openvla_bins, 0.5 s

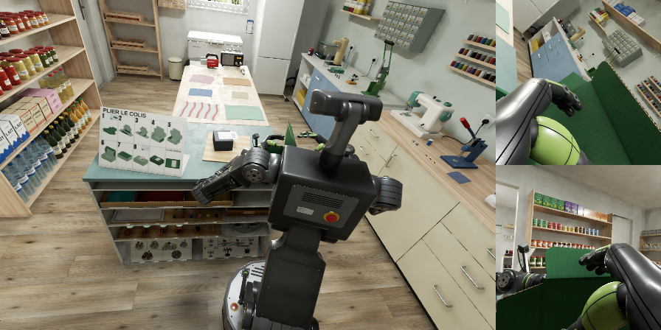R 292 -95 1188, -93 36 10, -37 -93 -9, 96, tips 15 -12 123, 21 105 124, 4 107 126, -13 107 122, -28 104 102. L 191 -126 1235, 99 1 12, 9 64 -76, 96, tips 35 28 115, 21 -86 126, 4 -85 126, -17 -142 101, -37 -122 87. Base. Camera 1701, 12 -77 -63

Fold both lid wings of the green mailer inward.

131 137 131 64 127 157 255 128 128 128 128 128 128 128 128 128 128 128 128 128 128 128 127 131 127 127 128 131 254 128 128 128 128 128 128 128 128 128 128 128 128 128 128 128 128 128 128
